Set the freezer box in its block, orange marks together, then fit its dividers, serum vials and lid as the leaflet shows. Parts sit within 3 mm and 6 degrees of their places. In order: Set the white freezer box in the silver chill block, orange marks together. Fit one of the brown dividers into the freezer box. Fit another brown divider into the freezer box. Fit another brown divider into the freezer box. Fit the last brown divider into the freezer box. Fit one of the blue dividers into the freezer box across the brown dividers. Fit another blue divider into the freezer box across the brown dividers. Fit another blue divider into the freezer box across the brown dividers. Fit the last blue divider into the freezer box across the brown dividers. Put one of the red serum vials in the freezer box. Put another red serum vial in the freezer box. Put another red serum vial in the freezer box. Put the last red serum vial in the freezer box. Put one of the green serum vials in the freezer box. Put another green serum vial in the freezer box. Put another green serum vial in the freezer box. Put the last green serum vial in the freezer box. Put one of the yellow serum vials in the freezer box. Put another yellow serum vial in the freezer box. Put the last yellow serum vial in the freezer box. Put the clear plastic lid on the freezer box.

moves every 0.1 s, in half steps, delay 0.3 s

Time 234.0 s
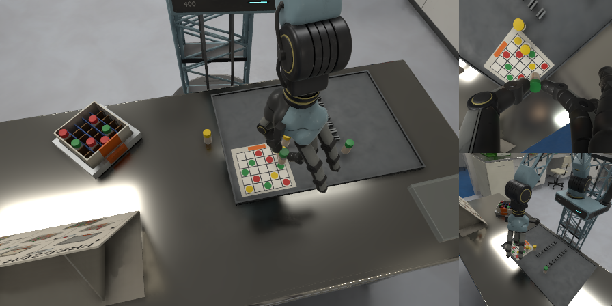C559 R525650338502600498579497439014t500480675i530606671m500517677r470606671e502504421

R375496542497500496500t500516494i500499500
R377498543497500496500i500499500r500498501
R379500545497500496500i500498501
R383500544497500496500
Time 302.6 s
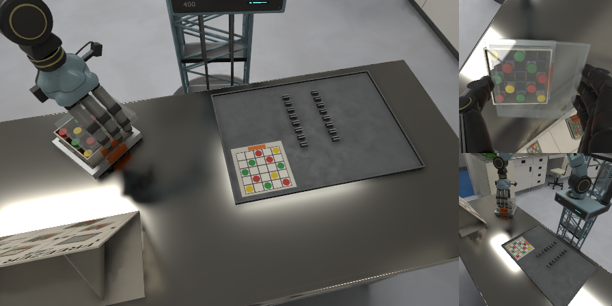C559 R414651361507600500578494438134t500421677i530579679m500579679r470578678e459501428

R492512501500498500500
hold
R498500500500500502500
hold
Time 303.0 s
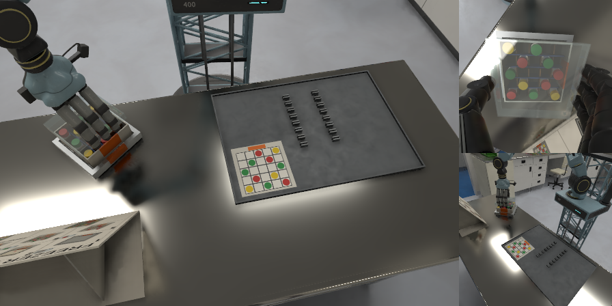C559 R408654362507600501579495439134t500421677i530579679m500579679r470578678e454503426

hold
R500502500
R500506500502500498500
R498508502504500497500
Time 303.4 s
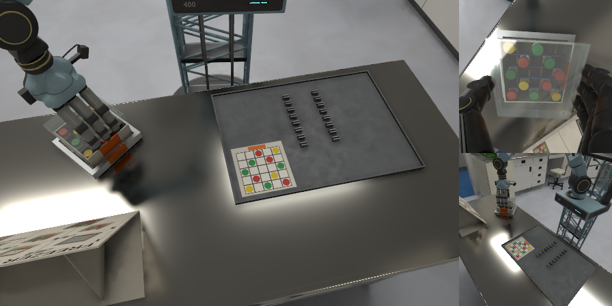C559 R408654362506600501579495439134t500421677i530579679m500579679r470578678e454503425

R496510503
R498512502
R500512502
R500512500
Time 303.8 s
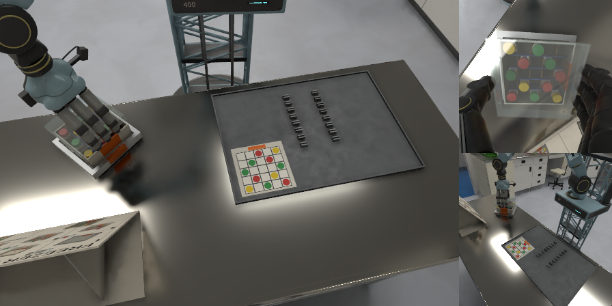C559 R407656362507600502579495439134t500421677i530579679m500579679r470578678e453504424

R504508499
R508504501
R508504499498500502500
R504506499499500506500
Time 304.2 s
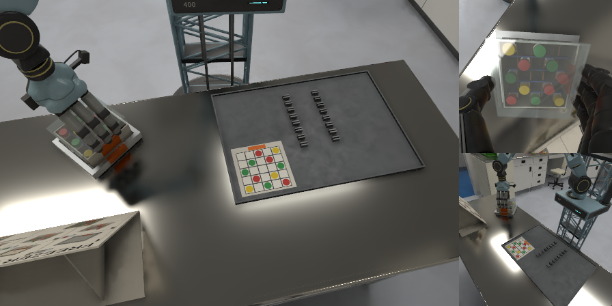C559 R407658363508600503579495439134t500421677i530579679m500579679r470578678e452505423

R502510500499500508500
R502510500499500508500
R500510500499500506500
R498510498
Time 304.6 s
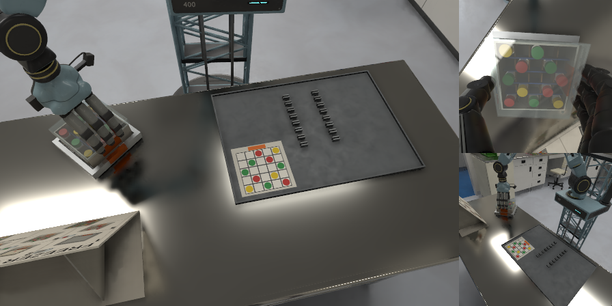C559 R408660363505600502579497439134t500421677i530579679m500579679r470578678e454505422

R500512500
R500512500
R500512500
R500508500
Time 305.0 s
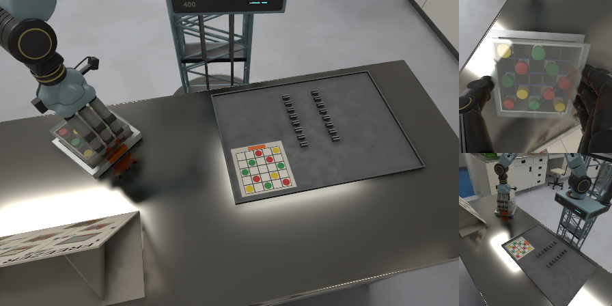C559 R408662362501600501579500439134t500421677i530579679m500579679r470578678e455506421

hold
hold
R500500500
hold
hold
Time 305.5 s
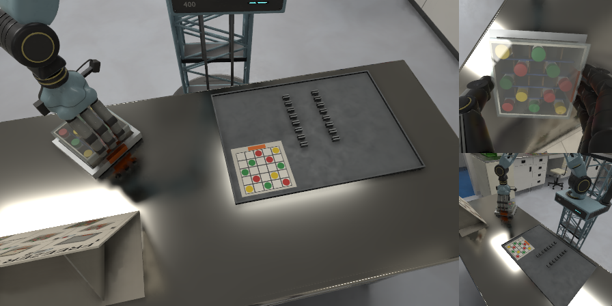C559 R408664362501600501579500439134t500421676i530578679m500578679r470578678e455506420

hold
Rt500523503i500487502m500488502r500484503
Rt500508502i500495501m500495501r500494502
Rt500499500i500501500m500501500r500501500
hold
Ri500501500m500501500r500501500
Rt500500501i500501500m500501500r500501500
Rt500498500i500503500m500503500r500502500
Rt500493500i500507500m500507500r500506500
Rt500491500i500508500m500508500r500507500
Rt500493500
Rt500497500i500501500m500501500
hold
R500498500t500498499i500501499m500501499r500502500
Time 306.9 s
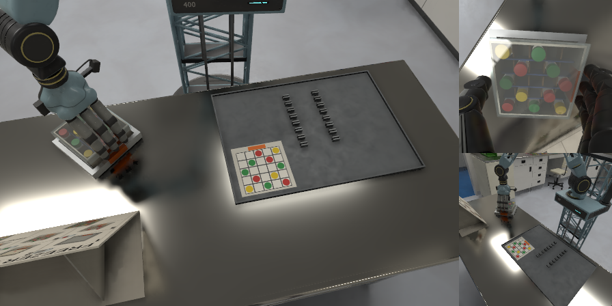C559 R408664362501600501579500439152t500412676i530587679m500587679r470586678e455506420

R500478500t500498500
R500452502
R503414504i500501500m500501500
R505388503
R504390501
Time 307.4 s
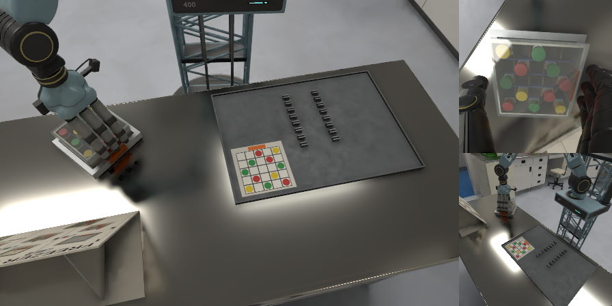C559 R408662362501600501579500439152t500408676i530590678m500589678r470590678e455506421

R502414498
R499444496
R498466498
R500484502
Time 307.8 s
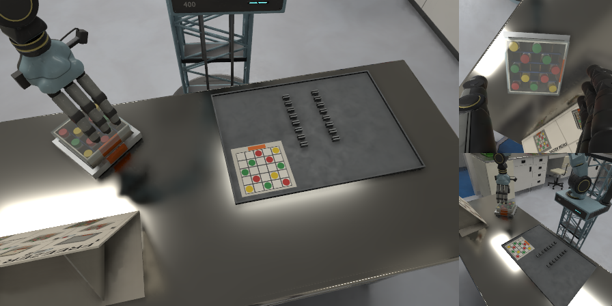C559 R409641363501600500579500439152t500407676i530591678m500591678r470590678e460497433

R500494502
R500500500
hold
hold
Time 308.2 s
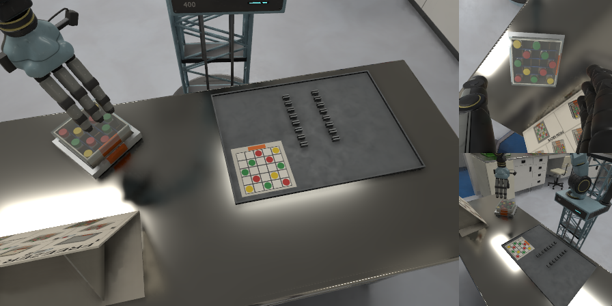C559 R409633363501600501579500439152t500407676i530591678m500591678r470590678e462495438

hold
hold
hold
hold
